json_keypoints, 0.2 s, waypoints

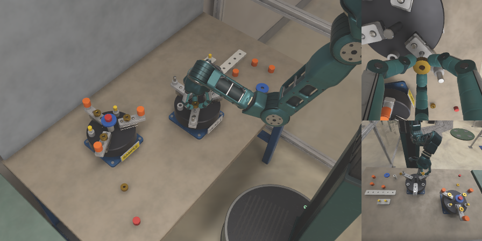R 480 21 166, 0 0 -100, -58 82 0, 23, tips 0 -19 153, 17 10 152, -18 10 152. Camera 120 824 1221, 28 -53 -80, -88 -48 1
{"arm": {"points": [480.1, 21.3, 285.9, 492.4, 3.9, 165.9, 467.8, 38.7, 165.9], "thumb": [0.0, -18.5, 152.6], "index": [16.8, 9.7, 152.1], "middle": [-18.0, 10.4, 152.5]}}

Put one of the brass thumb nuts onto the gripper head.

{"arm": {"points": [478.9, 20.6, 273.6, 486.9, 9.3, 153.6, 470.9, 32.0, 153.6], "thumb": [-1.0, -7.7, 147.8], "index": [7.6, 4.6, 147.9], "middle": [-6.9, 1.3, 146.4]}}
